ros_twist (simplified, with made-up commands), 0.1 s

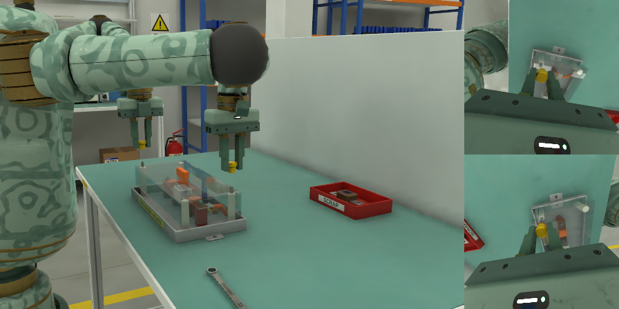R 461 -166 152, 0 0 -100, -100 0 0, 22. L 353 151 152, 0 0 -100, 100 0 0, 22. Base. Camera 25 -1007 392, 45 87 -22, 89 -46 0

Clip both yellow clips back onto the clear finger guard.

right_twist: {linear: {x: -0.002, y: -0.001, z: -0.013}, angular: {x: 0.00, y: 0.00, z: 0.00}}
right_gripper: {position: 0.000}
left_twist: {linear: {x: -0.002, y: 0.001, z: -0.017}, angular: {x: 0.00, y: 0.00, z: 0.00}}
left_gripper: {position: 0.000}
cmd_vel: {linear: {x: 0.000, y: 0.000}, angular: {z: 0.00}}
